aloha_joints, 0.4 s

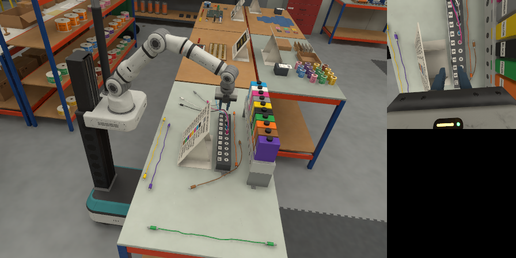R joints 14 36 74 13 73 -108, 672 -99 305, 1 22 -97, 100 1 1, 27. Torso joints 604. Base. Camera 599 -1275 1066, -5 78 -62, 99 12 7
[0.239, 0.632, 1.287, 0.230, 1.277, -1.891, 0.25, 0.604, 0.000, 0.000, 0.000]

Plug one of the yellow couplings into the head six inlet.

[0.281, 0.495, 1.382, 0.030, 1.273, -1.867, 0.25, 0.604, 0.000, 0.000, 0.000]
